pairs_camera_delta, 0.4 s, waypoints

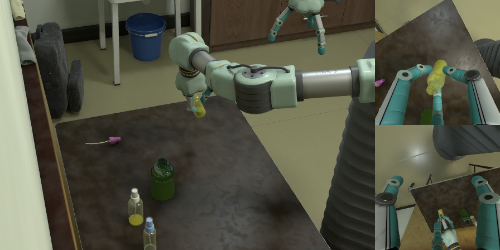R 316 -246 1596, -1 78 62, -46 55 -70, 142, tips 0 -82 147, 71 41 147, -71 41 147. L 24 -69 1682, 11 54 84, 95 -31 8, 28, tips 0 20 146, 18 -10 146, -22 -13 146. Camera 1146, 2 -78 -62

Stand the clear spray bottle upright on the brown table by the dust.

R: position x=-1 y=+1 z=+0 | L: position x=+17 y=+17 z=+27 rotation rx=-4.3 ry=+6.6 rz=+19.6 grip=-14 thumb thumb_x=+0 thumb_y=-10 thumb_z=-4 index index_x=-13 index_y=+6 index_z=-6 middle middle_x=+13 middle_y=+7 middle_z=-5
